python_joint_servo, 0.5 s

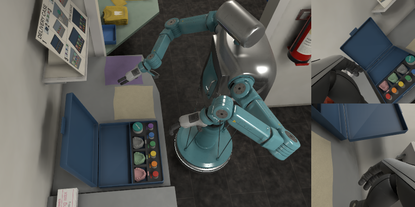R joints 63 25 -78 95 8 -62 34, 596 -71 123, 50 -27 -83, 74 63 24, 36, tips 16 21 124, 21 72 125, 4 72 125. L joints 57 110 -18 124 105 -78 26, 329 415 419, 0 0 -100, -100 0 0, 96, tips 15 12 123, 21 -106 124, 4 -106 125. Torso joints 379. Base. Camera 523 939 1454, -6 -54 -84, -100 6 4
right.servo_j([1.107, 0.430, -1.356, 1.650, 0.147, -1.075, 0.585])
right.gripper.move(0.036)
right.move_thumb(0.016, 0.021, 0.124)
right.move_index(0.021, 0.072, 0.125)
right.move_middle(0.004, 0.072, 0.125)
left.servo_j([0.992, 1.919, -0.314, 2.158, 1.838, -1.365, 0.459])
left.gripper.move(0.096)
left.move_thumb(0.015, 0.012, 0.123)
left.move_index(0.021, -0.106, 0.124)
left.move_middle(0.004, -0.106, 0.125)
torso.move(0.379)
base.move(0.000, 0.000, 0.000)

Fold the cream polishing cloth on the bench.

right.servo_j([1.114, 0.437, -1.207, 1.551, 0.481, -1.204, 0.861])
left.servo_j([0.991, 1.918, -0.313, 2.158, 1.838, -1.365, 0.459])
